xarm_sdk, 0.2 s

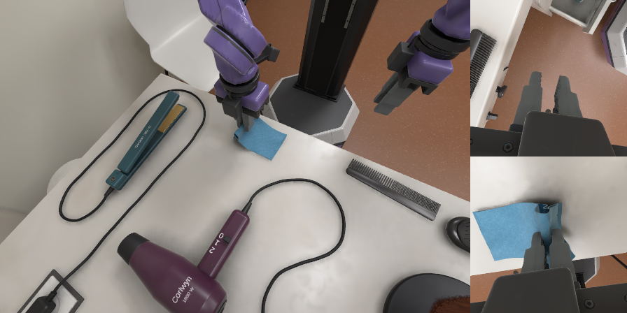R 586 -2 805, 0 0 -100, 0 -100 0, 9. L 437 240 841, 17 -13 -98, -96 -26 -13, 18. Camera 830 180 1241, -32 -32 -89, -52 84 -12
right.set_servo_cartesian([586.5, -2.5, 804.9, 180.0, -0.2, -0.1])
right.set_gripper_position(81)
left.set_servo_cartesian([437.1, 240.4, 841.5, -172.1, -9.8, -76.3])
left.set_gripper_position(164)

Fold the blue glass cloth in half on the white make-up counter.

right.set_servo_cartesian([586.7, 0.6, 809.7, 180.0, -0.2, 0.4])
right.set_gripper_position(75)
left.set_servo_cartesian([437.1, 240.4, 841.3, -172.1, -9.8, -76.3])
